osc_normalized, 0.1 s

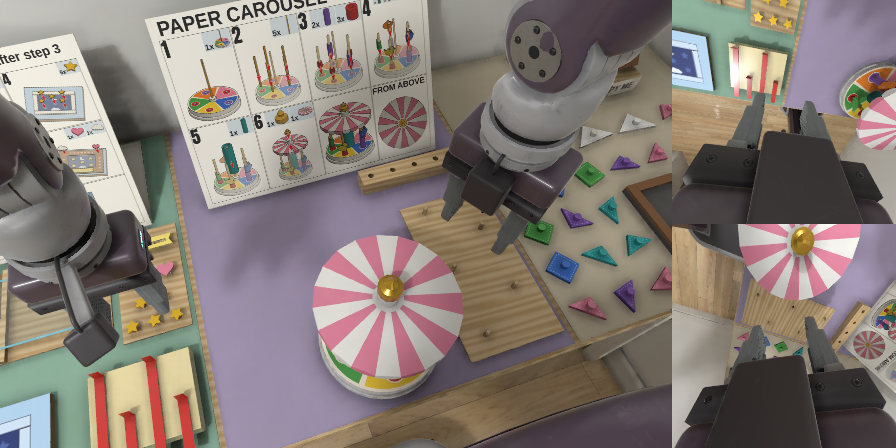R 341 -106 1061, 0 1 -100, 86 51 0, 50. L 376 251 1030, -1 0 -100, 0 -100 0, 46. Base. Camera 149 109 1469, 49 -16 -86, -31 -95 0

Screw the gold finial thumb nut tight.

[0.004, -0.087, 0.005, 0.000, 0.000, 0.000, -0.07, 0.000, 0.000, 0.000, 0.000, 0.000, 0.000, 0.02, 0.000, 0.000, 0.000]
